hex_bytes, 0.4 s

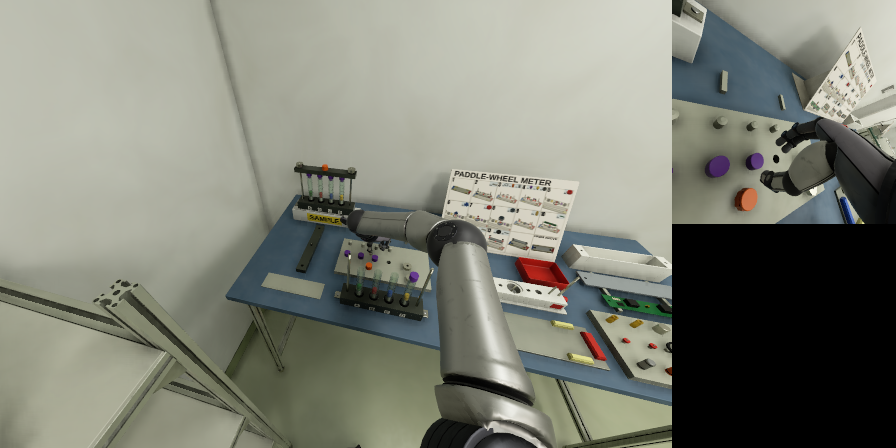R 144 580 551, 1 100 0, 87 0 50, 36, tips 13 15 104, 20 64 105, 5 64 105, -9 33 55. Base. Head -24 40. Camera 1506, 0 64 77, 100 0 0

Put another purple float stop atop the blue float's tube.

8157FC89080B80885E8D0800800800800800800800800800800800800800800800800800
